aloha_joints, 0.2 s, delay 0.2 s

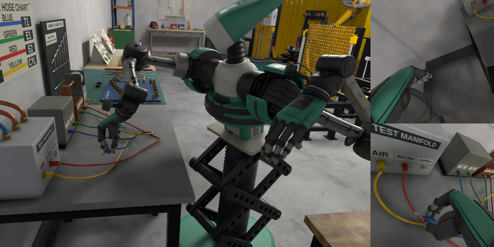R joints 114 24 -104 99 74 -97 138, 536 -65 79, 4 16 -99, 48 -87 -12, 10, tips 16 33 124, 25 57 125, 8 59 125, -10 43 56, -22 42 51. L joints 135 132 -74 143 102 -95 12, 261 402 233, 0 0 -100, -100 0 0, 96, tips 15 12 123, 21 -106 124, 4 -106 125, -13 -107 122, -28 -104 102. Torso joints 180. Base. Camera 775 761 520, -51 -78 -38, -85 53 5
[2.348, 2.303, -1.296, 2.500, 1.776, -1.660, 0.214, 1.00, 0.015, 0.012, 0.123, 0.021, -0.106, 0.124, 0.004, -0.106, 0.125, -0.013, -0.107, 0.122, -0.028, -0.104, 0.102, 1.983, 0.412, -1.822, 1.730, 1.295, -1.690, 2.409, 0.10, 0.016, 0.033, 0.124, 0.025, 0.057, 0.125, 0.008, 0.059, 0.125, -0.010, 0.043, 0.056, -0.022, 0.042, 0.051, 0.180, 0.000, 0.000, 0.000]

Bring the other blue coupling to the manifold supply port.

[2.347, 2.304, -1.298, 2.501, 1.775, -1.658, 0.213, 1.00, 0.015, 0.012, 0.123, 0.021, -0.106, 0.124, 0.004, -0.106, 0.125, -0.013, -0.107, 0.122, -0.028, -0.104, 0.102, 1.959, 0.395, -1.805, 1.595, 1.366, -1.725, 2.521, 0.00, 0.021, 0.065, 0.110, 0.021, 0.042, 0.119, 0.006, 0.044, 0.117, -0.010, 0.043, 0.056, -0.022, 0.042, 0.050, 0.180, 0.000, 0.000, 0.000]
